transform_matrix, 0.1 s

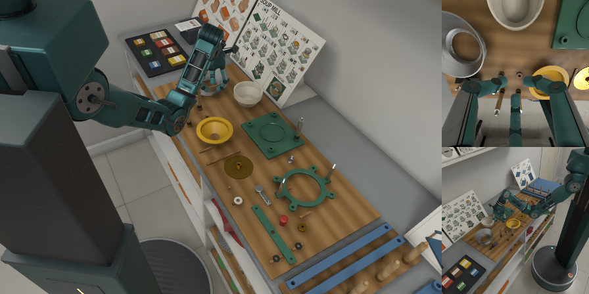R 548 -190 151, 0 0 -100, -99 -13 0, 33, tips 0 -25 152, 21 12 152, -21 12 152. Base. Camera -348 -338 864, 65 8 -76, 13 -99 0
matrix: 0.134 -0.991 0.004 0.548 -0.991 -0.134 -0.002 -0.190 0.003 -0.004 -1.000 0.151; gripper: 0.033; thumb: 0.000 -0.025 0.152; index: 0.021 0.012 0.152; middle: -0.021 0.012 0.152
base: 0.000 0.000 0.000

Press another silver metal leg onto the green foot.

matrix: 0.206 -0.979 0.004 0.561 -0.979 -0.206 -0.002 -0.149 0.003 -0.004 -1.000 0.149; index: 0.022 0.012 0.152
